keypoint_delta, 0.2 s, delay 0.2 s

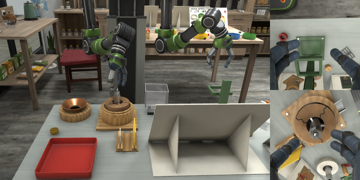R -74 429 954, 0 100 1, 43 -1 90, 55, tips 0 -37 145, 12 36 147, -12 36 146. L 427 374 1101, 0 100 0, 100 0 -7, 55, tips 0 37 145, 12 -35 146, -12 -36 146. Base. Camera 1356, 1 43 90, 100 -1 0

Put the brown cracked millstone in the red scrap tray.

R499514503504500502499501495t500501500i500499500m500499500 L500500500504500500495500500t500500500i500500500m500500500 B500500500
